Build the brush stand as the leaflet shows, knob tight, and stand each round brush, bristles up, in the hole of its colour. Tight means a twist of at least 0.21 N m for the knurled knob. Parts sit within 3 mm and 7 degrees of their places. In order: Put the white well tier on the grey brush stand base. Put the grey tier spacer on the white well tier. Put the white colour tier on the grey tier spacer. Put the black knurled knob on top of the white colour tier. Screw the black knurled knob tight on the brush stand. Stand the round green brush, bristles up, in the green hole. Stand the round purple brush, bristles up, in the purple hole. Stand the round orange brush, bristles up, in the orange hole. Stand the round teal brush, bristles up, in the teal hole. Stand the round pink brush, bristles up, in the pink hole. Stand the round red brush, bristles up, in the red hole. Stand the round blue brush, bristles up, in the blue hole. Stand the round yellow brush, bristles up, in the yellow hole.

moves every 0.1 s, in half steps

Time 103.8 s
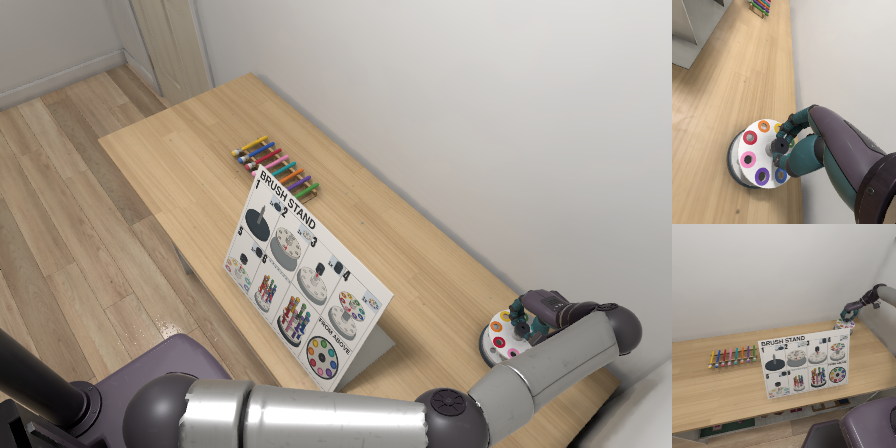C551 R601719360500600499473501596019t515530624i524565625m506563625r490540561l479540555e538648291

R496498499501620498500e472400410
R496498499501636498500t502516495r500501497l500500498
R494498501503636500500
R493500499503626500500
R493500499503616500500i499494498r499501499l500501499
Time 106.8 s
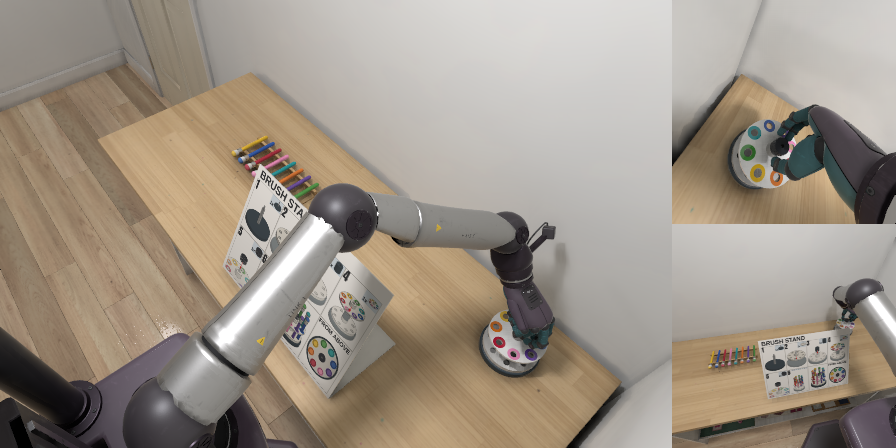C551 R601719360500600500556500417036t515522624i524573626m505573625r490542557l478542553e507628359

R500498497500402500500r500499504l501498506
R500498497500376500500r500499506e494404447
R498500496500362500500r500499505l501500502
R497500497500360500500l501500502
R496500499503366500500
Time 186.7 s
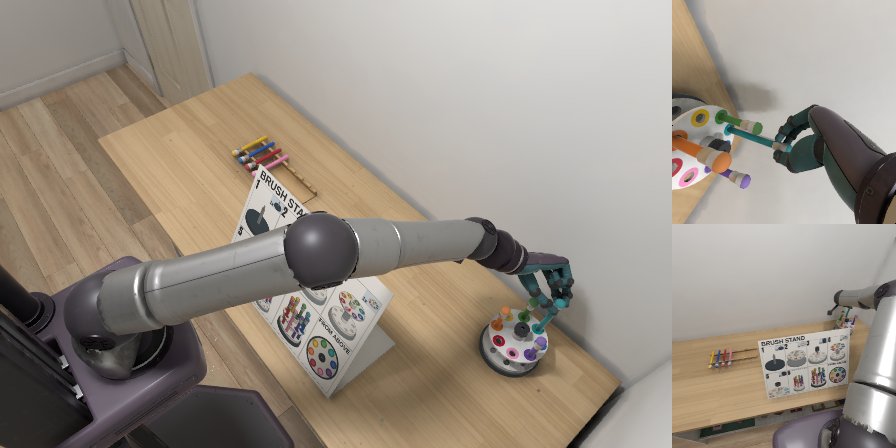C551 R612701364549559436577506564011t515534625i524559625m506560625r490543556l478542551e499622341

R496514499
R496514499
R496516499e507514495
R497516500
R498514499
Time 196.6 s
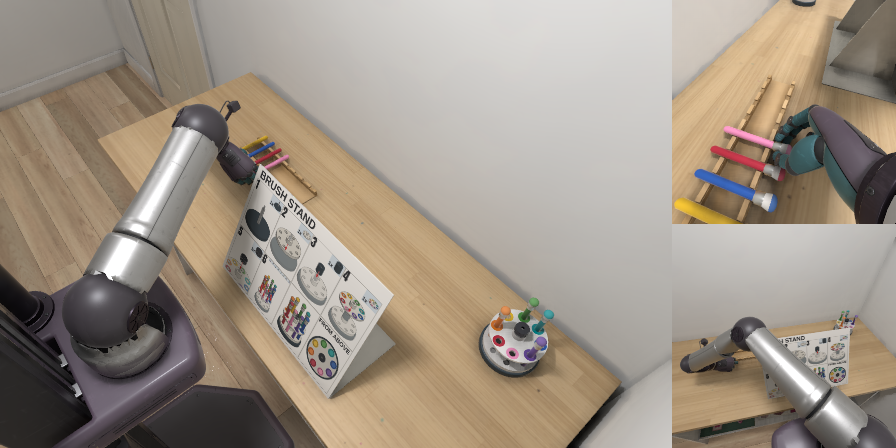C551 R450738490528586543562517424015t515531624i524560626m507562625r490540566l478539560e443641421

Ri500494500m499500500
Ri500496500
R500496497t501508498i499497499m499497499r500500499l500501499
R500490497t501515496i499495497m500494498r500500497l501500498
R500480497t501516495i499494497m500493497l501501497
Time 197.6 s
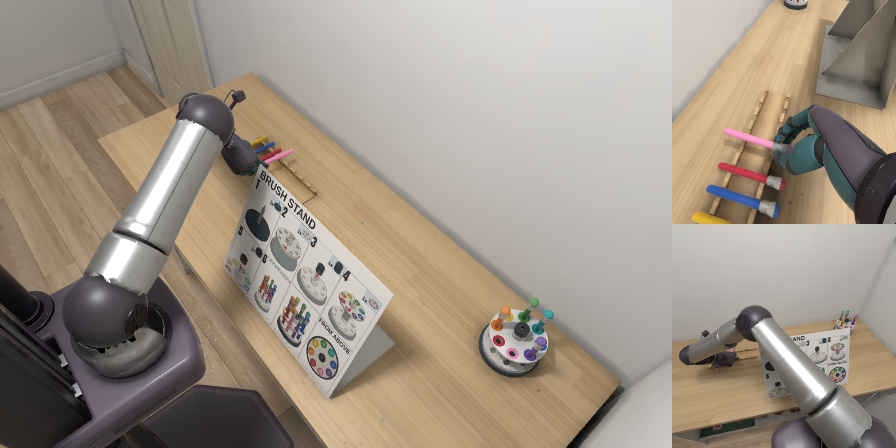C551 R455727487529586543555522419012t515533624i524558625m506560625r490540560l479540554e448633417

R600428431525556520500
R615434418529566521500r500501498l500501498
R620438409535576521500r500501498
R622440404535582518500t501512496
R620442399537586515500r499501499l500501499
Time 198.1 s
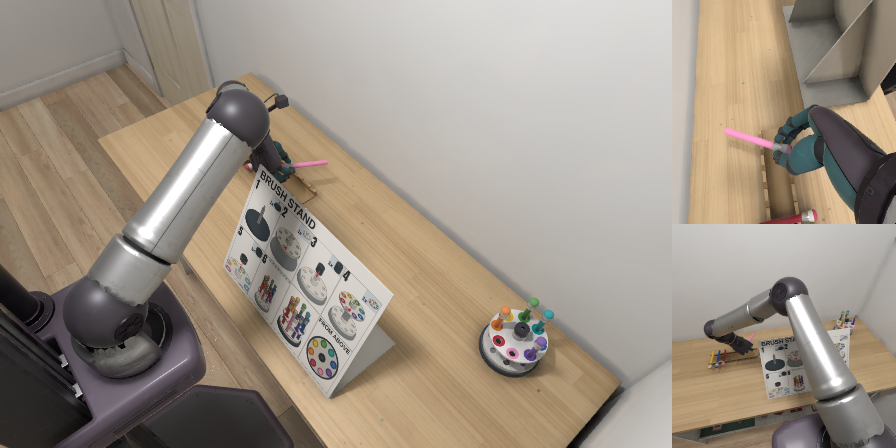C551 R477715472539580545511545411011t515533624i524558625m506560625r490541557l479541552e466619401

R620444399536588509500t501510497
R617446397536588506500t501512497m500494498r500501499l500501499
R616448396534588502500t502514495i498492497m500494497r500502499
R615450393533586501500t502516495m499493497
R617452391533584498500m499493497
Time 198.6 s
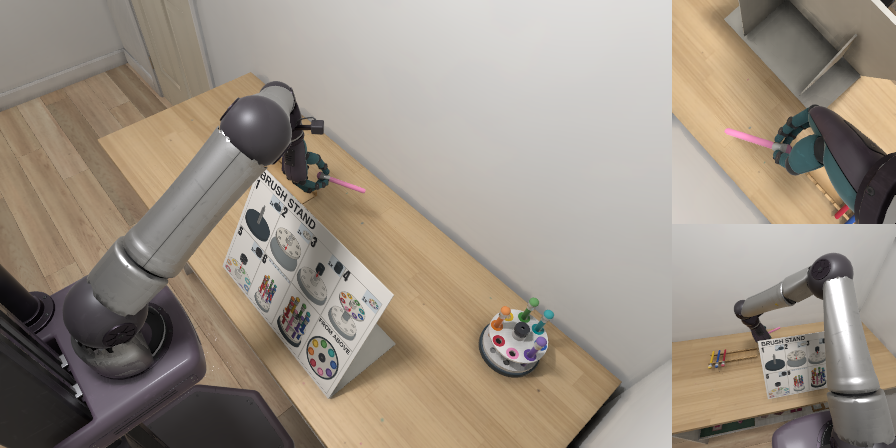C551 R500704452560572534462564433011t515533624i524558625m506560625r490543556l478542551e477607381

R617454391531582497500
R615454390531580494500
R614456389529578493500
R615458387530574491500
R616462386532572490500t501512496i499493498m500494498
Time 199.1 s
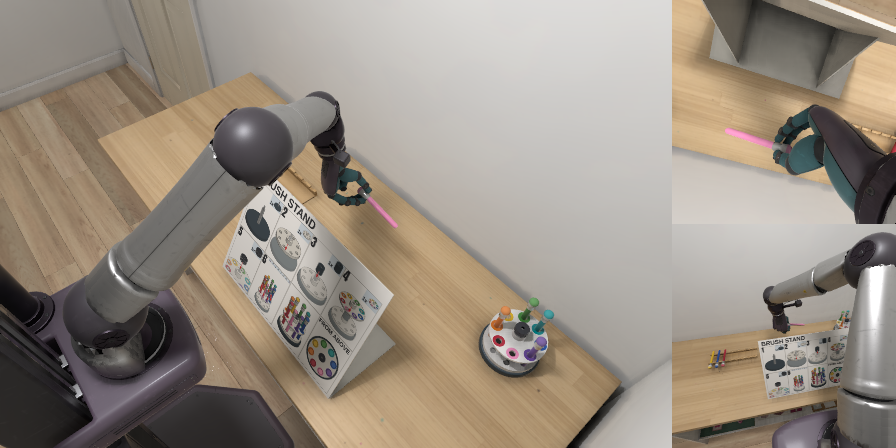C551 R523696430576564512440576474011t515533624i524558625m506560625r490543556l478542551e479598363

R615464384532568490500t501511497i499494498m500495498
R616466383533566488500t501510497
R614468382536564488500m500495498
R613472380540562486500
R614476379543560486500
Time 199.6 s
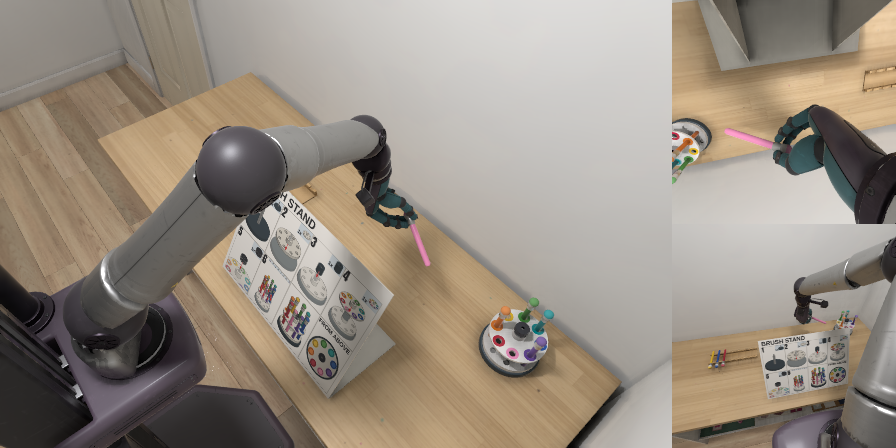C551 R545690407581557491445581518011t515533624i524558625m506560625r490543556l478542551e478592348

R614480376545558485500
R614482376550556486500
R612488375555554486500
R613492373561552485500
R613500373568550486500t501511497
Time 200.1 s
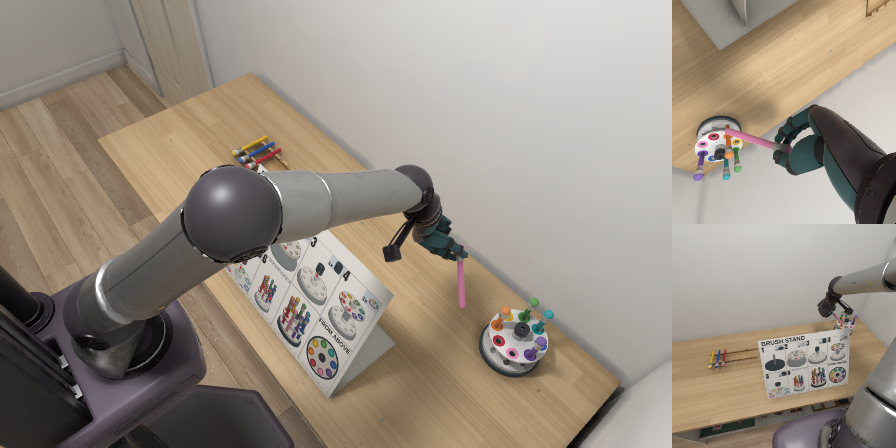C551 R567687383581555481467571562011t515533624i524558625m506560625r490543556l478542551e478592332

R612506372575548484500t501513496i499493498m500494498
R611512373582546484500t501515495i498492497m500493497e529592328
R608518374589544485500e527634302
R599524382588538487500t501517495i498491497m499492497e520672297
R586526394580532488500e508690319
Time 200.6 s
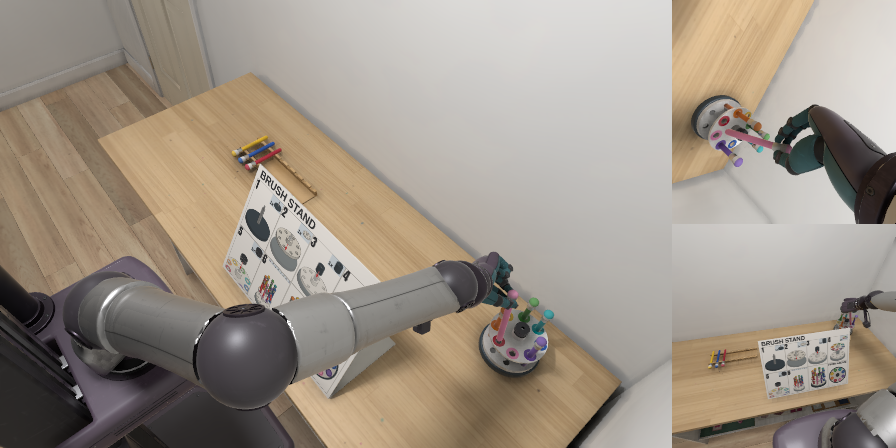C551 R588691360581557487495528596011t515533624i523558625m506560625r490543556l478542551e483609300

R564526418564526488500e500676361
R544522443544518490500e495636408
R522518466526510493500
Rt502514496i499492498m500493497
Rt501511497i499494498m500494498
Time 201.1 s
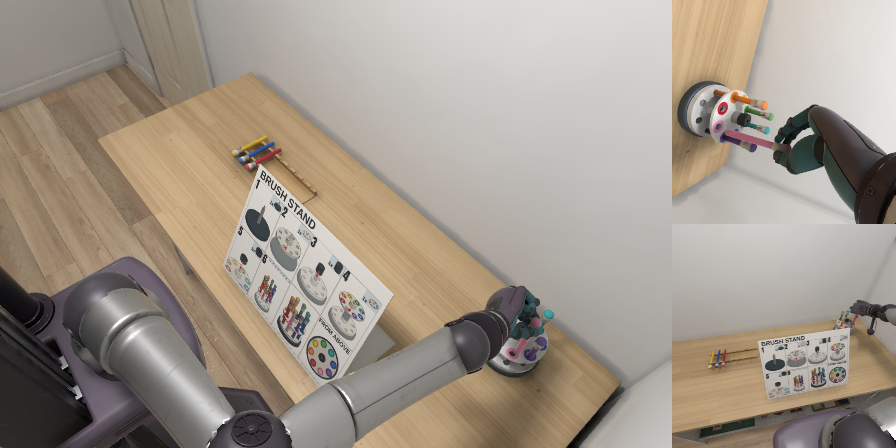C551 R595695351583556493506503600011t515533625i524558626m506560625r490543556l478542551e482634282

Rm500494497
Rt501512496
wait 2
R497498500
hold
R495498503
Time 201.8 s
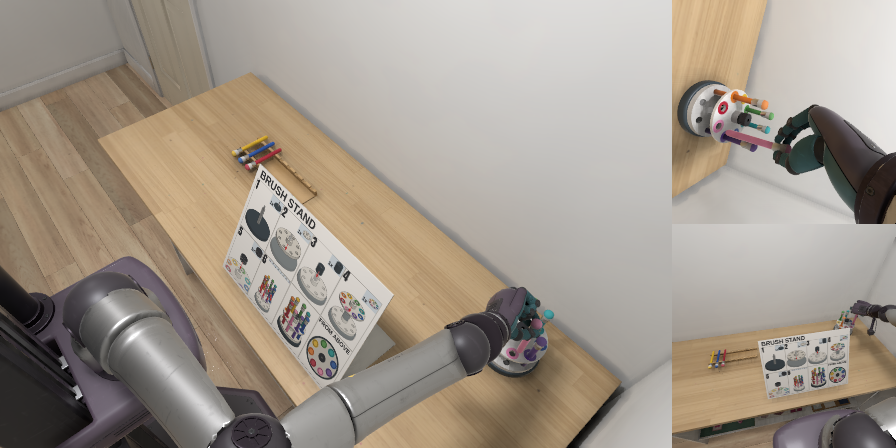C551 R595695351583555494506502600011t515533624i523557626m507560625r490543556l478542551e482635281

R493498505
hold
hold
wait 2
R496498502502500501500
R496498502502500504500
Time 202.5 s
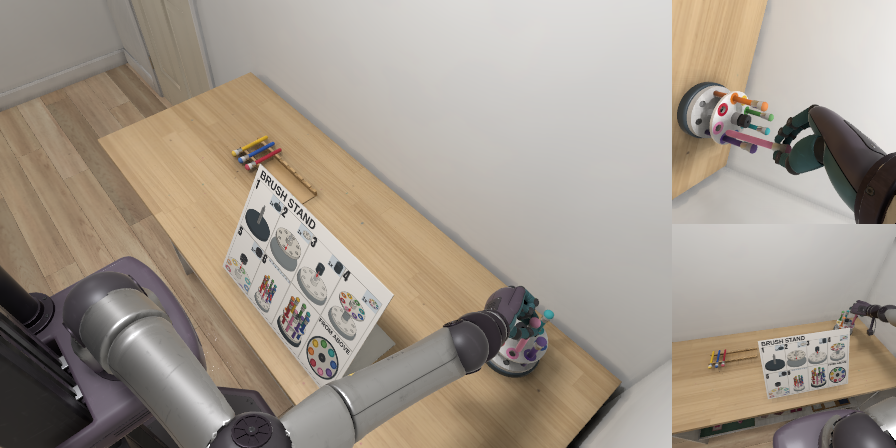C551 R595695351583556494506502600011t515533624i523557626m507560625r490543556l478542551e482634281

R496502502501500506500
R496506502501500506500
R497510500
R497512500500500503500
R496514499
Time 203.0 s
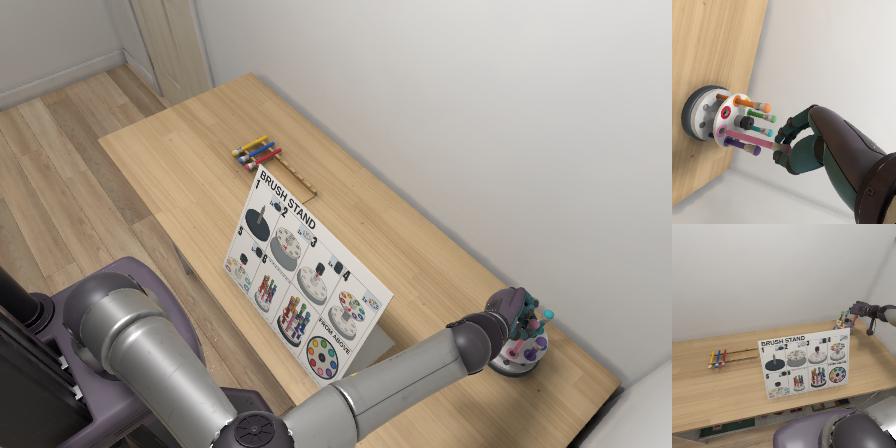C551 R595697351581558494506502600011t515533624i523557626m507560625r490543556l478542551e483635282

R496514499
R496514499
R497514500
R497514500
R497514500
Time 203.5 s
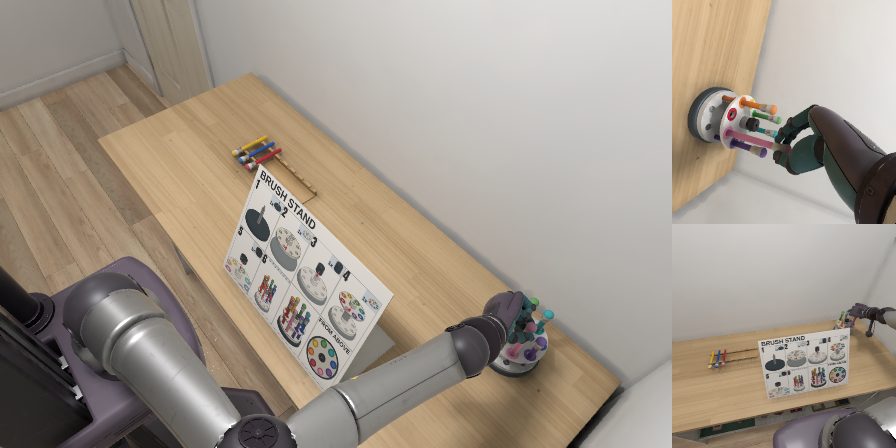C551 R595701351581559494506502600011t515533624i523557626m507560625r490543556l478542551e483637282

R497512500
R497512500
R497514500
R497514500
R496514499
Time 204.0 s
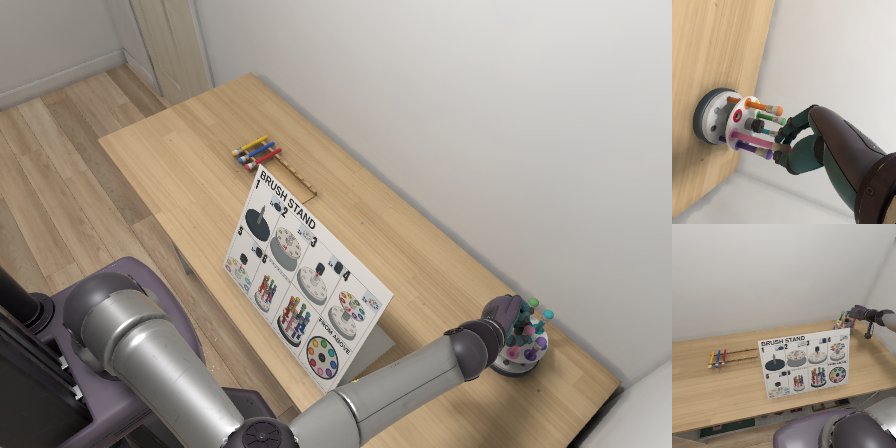C551 R595704351581559494506502600011t515533624i523557626m507560625r490543556l478542551e484639282

R496512499
R496514499
R497514500
R497514500
R496514502
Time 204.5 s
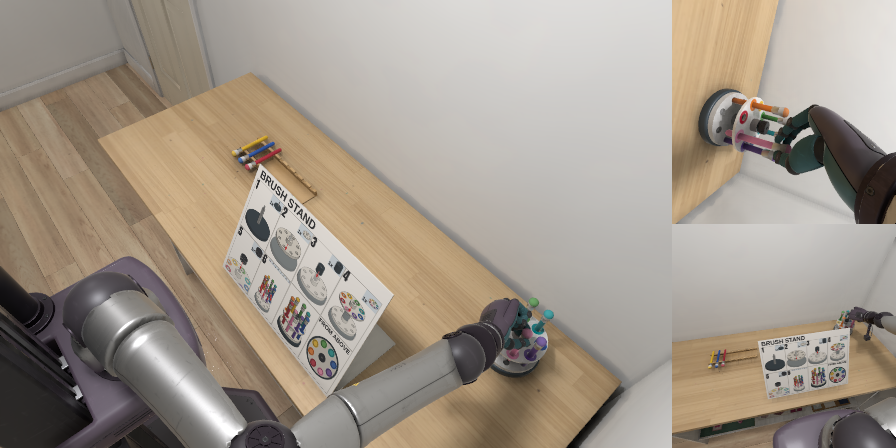C551 R595707351581559494506502600011t515533624i523557626m507560625r490543556l478542551e484642281

R496514502
R497514500
R497514500
R497514500
R497512500
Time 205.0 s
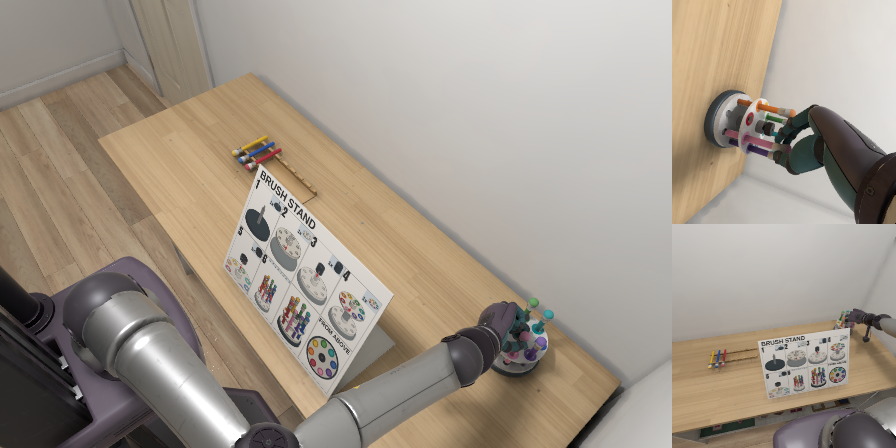C551 R595710351581559494506502600011t515533624i523557625m507560625r490543556l478542551e485644281

R497512500
R497512500
R497510500
hold
hold
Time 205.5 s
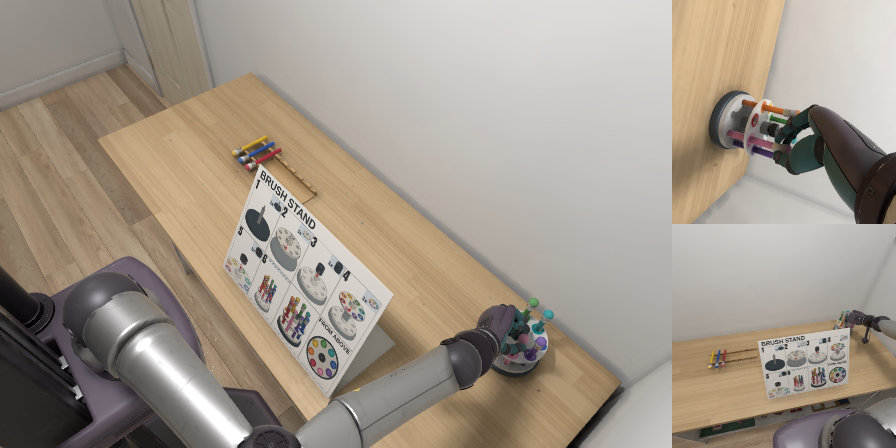C551 R595712351581559494506502600011t515533624i523557625m507560625r490543556l478542551e485646281

hold
Rt502511496i500495498m499495498
R494496501t501505498i500498499m500498499
Rt500499500i500501500m500501500
Rt500498500i499503500m500503500
R490492500t500496500i500504500m500504500
R480486502i500504500
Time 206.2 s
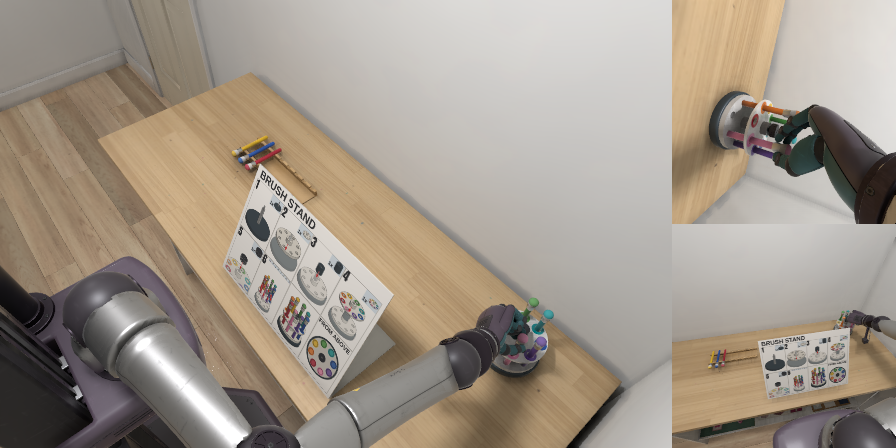C551 R594712351581559494506502600017t515530624i523560625m506563625r490543556l478542551e485646281

R465476508499496502500t500498500i500505500m500501500r500499502l500499501
R449468518497490503500i500503500r500500504l501497503
R433464538492474509500m500501500r500499504l500499504
R421464559487456513500r500498506l500499503
R414472587482434516500t500501500l500501504
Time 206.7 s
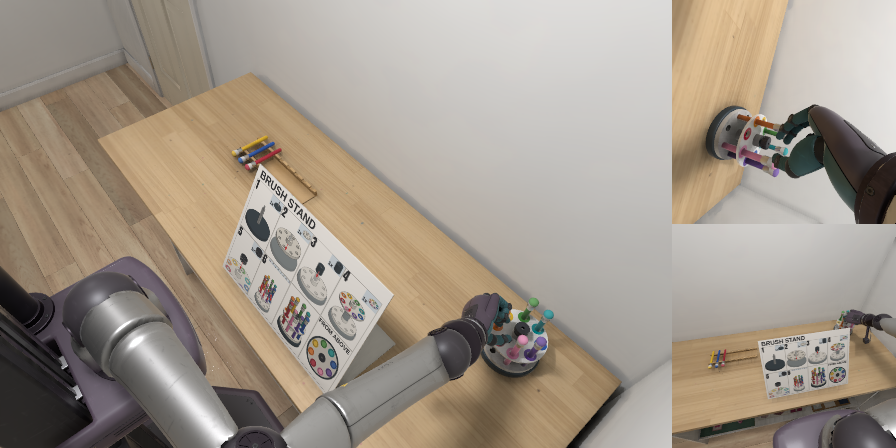C551 R585707356579561501495505600022t515528624i524565625m506565625r490541561l478540555e482640279

R410480607476418517500r500500503
R406490625476406514500r500500502
R403496632474402510500r500500502l500500501e555528563
R400504635475400503500e561520578
R397508636475402495500
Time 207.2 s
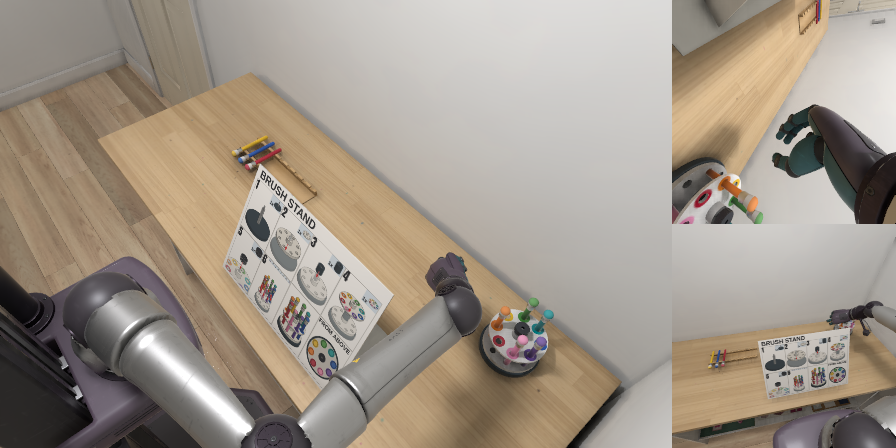C551 R567706380564570532441518579021t515529624i524565625m506565625r490541565l478540558e488646286

R394514633479406488500l501499501
R391518633478410482500
R390520629479412478500
R387520630479414472500l500499501
R385522628478418470500
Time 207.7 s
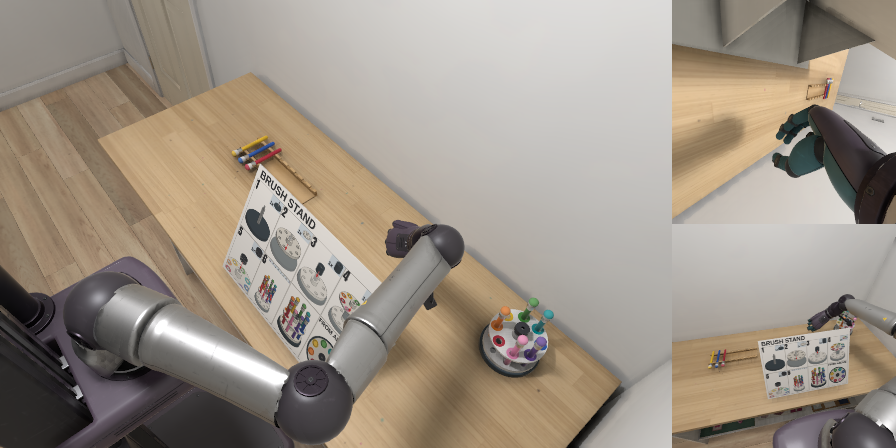C551 R547709407545571555411535528021t515529624i524565625m506565625r490541566l479539559e499646303

R384524627478420467500
R382526623476422463500
R380526622475424461500
R378526622474426459500
R376526621474428459500
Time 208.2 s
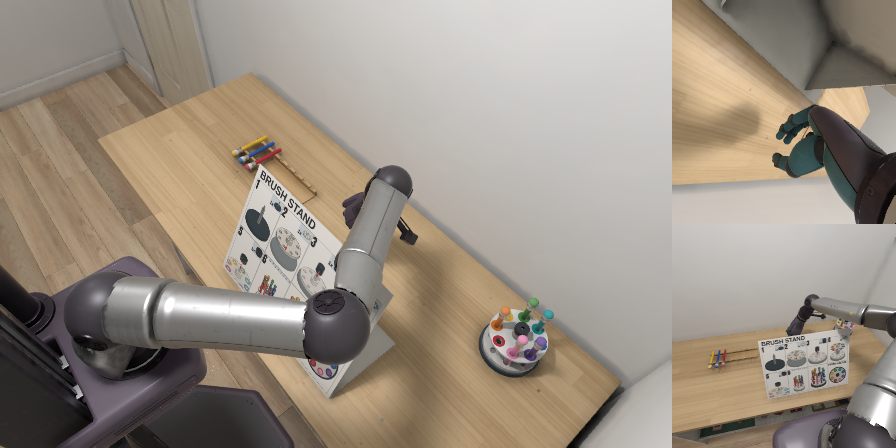C551 R525714431531571563421556475021t515529624i524565625m506565625r490541566l478539560e504640327

R373526618473430457500
R373526615470432458500
R370526616468432456500
R368524615467434455500
R367524613467434455500
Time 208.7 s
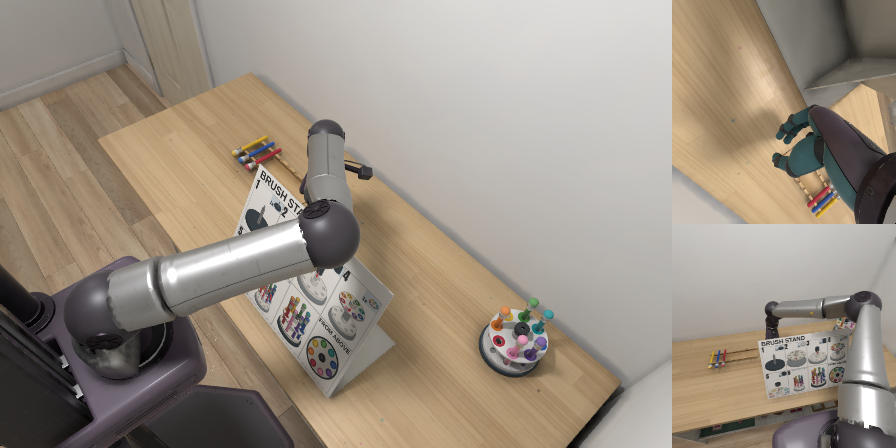C551 R500720454522577560460564434021t515529624i524565625m506565625r490541566l478539560e501634360

R365522609465436454500
R362520607465438454500
R359518604465438454500
R356516604467438455500
R354514600467438455500
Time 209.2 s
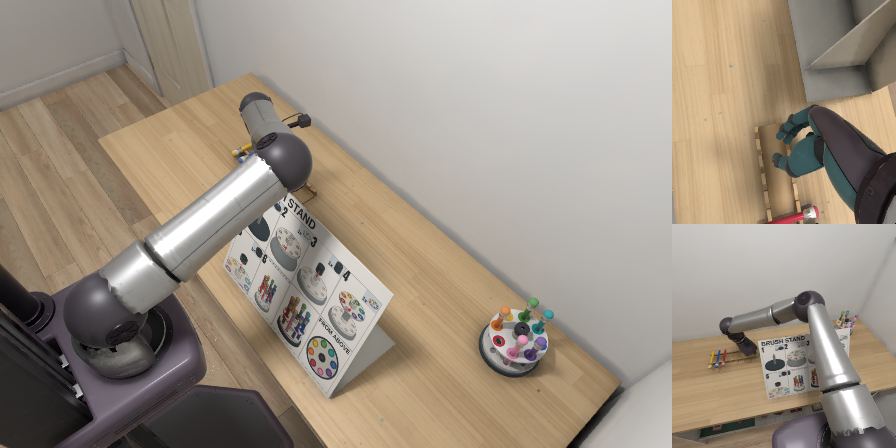C551 R475725475523583551510550414021t515529624i524565625m506565625r490541566l478539560e480634396

R354514598468438456500
R357512590470440458500
R372514579473446463500
R392516567478456470500
R424516546486468479500
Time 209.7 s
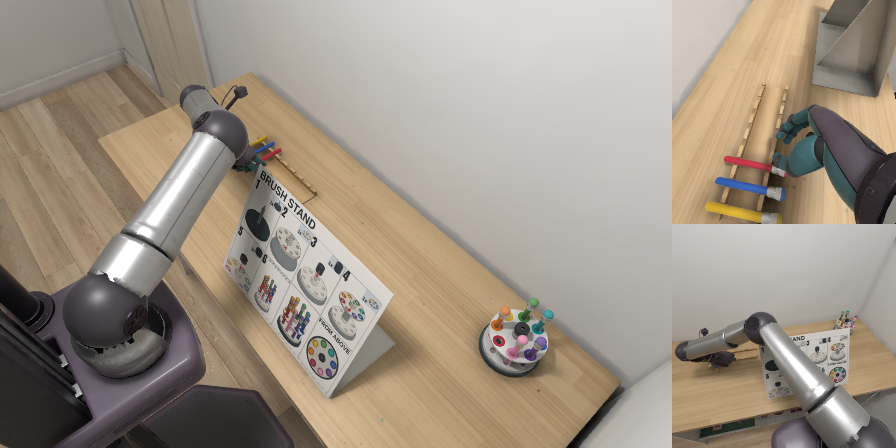C551 R449728493527586543553524419021t515529624i524565625m506565625r490541566l478539560e450643418

R452516531491478485500
R475510515
hold
hold
hold
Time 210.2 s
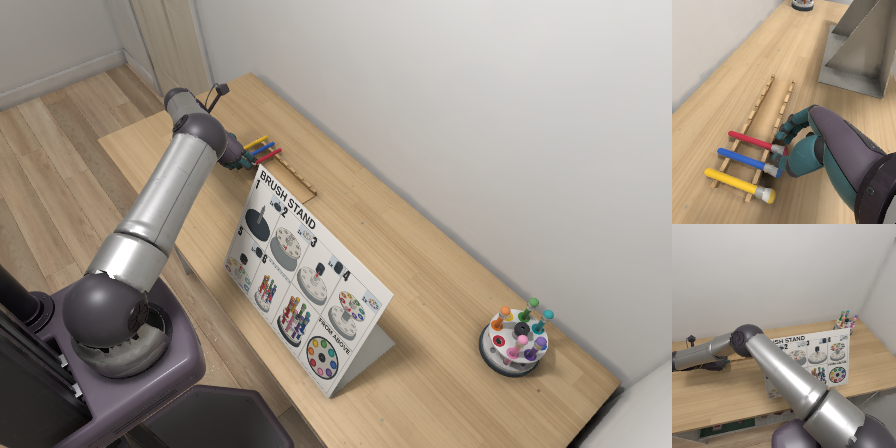C551 R443730497528586542562517423021t515529624i524565625m506565625r490541566l478539560e442647422

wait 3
R501498496
R502498494
hold
R502498494
hold
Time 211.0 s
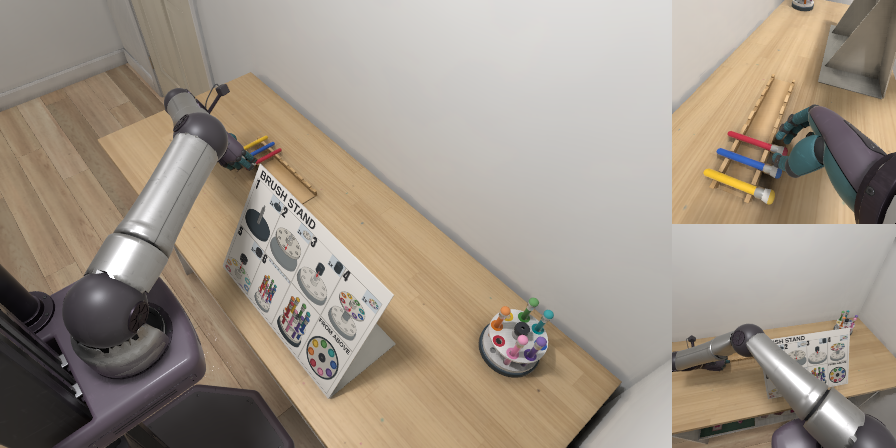C551 R443730497528586542562517423021t515529624i524565625m506565625r490541566l478539560e442647422

hold
hold
R500506497
R500514497
R503528497500498500500
R506536499
